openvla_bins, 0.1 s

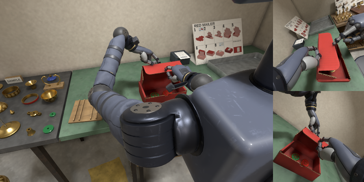R 170 -49 739, -7 34 94, -22 -92 32, 0, tips 32 78 94, 29 110 121, 5 41 64, -10 38 59, -22 38 55. L 63 -119 823, 20 88 43, -86 36 -36, 0, tips 37 -81 90, 27 -114 120, 5 -40 64, -10 -38 58, -22 -37 54. Base. Camera 1444, -4 -78 -62

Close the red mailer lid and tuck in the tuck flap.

128 132 134 128 128 128 0 128 128 128 128 128 128 128 128 128 128 128 128 128 128 128 129 129 128 128 128 128 0 128 128 128 129 129 128 128 128 128 128 128 128 128 128 128 128 128 128
